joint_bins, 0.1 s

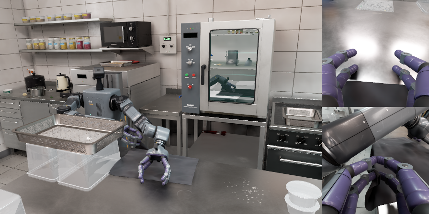R joints 87 -19 -94 74 68 -14 110, 470 593 62, 3 95 -30, 100 -3 0, 0, tips 22 -3 176, 22 9 177, -22 13 176, -22 -5 176. L joints 61 54 -16 42 61 -53 66, 807 846 33, 83 16 -53, 19 -98 0, 89, tips 22 54 176, 22 -54 176, -22 -54 176, -22 55 176. Torso joints 460. Camera 1787 1348 705, -88 -40 -27, -41 91 -3

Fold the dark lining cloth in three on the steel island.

129 128 128 127 130 128 127 0 128 128 128 128 128 128 128 128 128 128 128 128 131 127 127 125 128 128 126 151 128 128 128 128 128 128 128 128 128 128 128 128 128
